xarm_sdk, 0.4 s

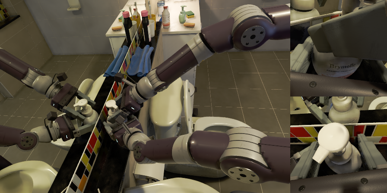R 746 -105 104, 79 13 -60, 17 -99 1, 66. L 743 -105 58, 68 -69 -24, -71 -70 -1, 82. Camera 484 321 616, 21 -69 -69, -98 -17 -13
right.set_servo_cartesian([745.7, -105.2, 104.4, 179.5, -53.2, 10.2])
right.set_gripper_position(596)
left.set_servo_cartesian([743.1, -104.6, 58.5, -178.7, -76.4, -46.9])
left.set_gripper_position(744)

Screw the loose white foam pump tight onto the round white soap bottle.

right.set_servo_cartesian([743.8, -105.5, 105.3, 179.6, -53.6, 41.4])
right.set_gripper_position(551)
left.set_servo_cartesian([743.6, -104.7, 55.4, -179.1, -76.3, -46.5])
left.set_gripper_position(482)
